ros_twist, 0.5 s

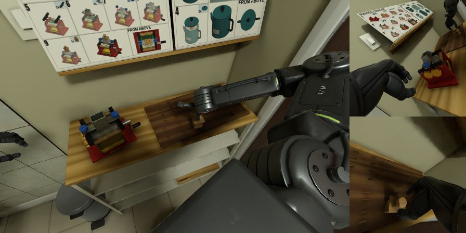R 396 -407 98, 0 0 -100, 59 -80 0, 27, tips 13 12 104, 13 66 106, 6 37 62, -8 34 55, -18 33 50. L 568 183 199, 23 -39 -89, -45 77 -45, 20, tips 12 -23 104, 18 -56 105, 3 -55 105, -10 -56 102, -23 -58 92. Base. Head -38 50. Camera 114 -48 606, 51 -40 -76, -62 -79 0

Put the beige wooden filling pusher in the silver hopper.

right_twist: {linear: {x: 0.000, y: -0.001, z: -0.017}, angular: {x: 0.00, y: 0.00, z: 0.00}}
right_gripper: {position: 0.027}
right_thumb: {thumb_x: 0.000, thumb_y: 0.000, thumb_z: 0.000}
right_index: {index_x: 0.000, index_y: 0.000, index_z: 0.000}
right_middle: {middle_x: 0.000, middle_y: 0.000, middle_z: 0.000}
right_ring: {ring_x: 0.000, ring_y: 0.000, ring_z: 0.000}
right_little: {little_x: 0.000, little_y: 0.000, little_z: 0.000}
left_twist: {linear: {x: 0.000, y: 0.000, z: 0.000}, angular: {x: 0.00, y: 0.00, z: 0.00}}
left_gripper: {position: 0.020}
left_thumb: {thumb_x: 0.000, thumb_y: 0.000, thumb_z: 0.000}
left_index: {index_x: 0.000, index_y: 0.000, index_z: 0.000}
left_middle: {middle_x: 0.000, middle_y: 0.000, middle_z: 0.000}
left_ring: {ring_x: 0.000, ring_y: 0.000, ring_z: 0.000}
left_little: {little_x: 0.000, little_y: 0.000, little_z: 0.000}
cmd_vel: {linear: {x: 0.000, y: 0.000}, angular: {z: 0.000}}
head: {pan: 0.00, tilt: 0.00}
